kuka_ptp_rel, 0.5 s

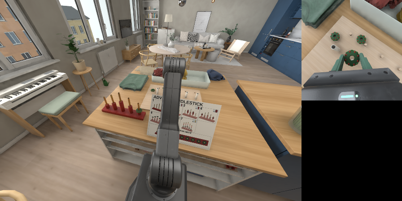R joints -6 56 47 22 54 133, 811 88 125, 37 34 -86, 69 -72 1, 48. Torso joints 455. Base. Head 15 40. Camera -85 22 666, 74 19 -65, 25 -97 0

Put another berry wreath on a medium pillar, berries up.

PTP_REL {A1 -6.74, A2 -12.14, A3 17.82, A4 0.60, A5 -5.92, A6 0.53}
GRIP(40.2)
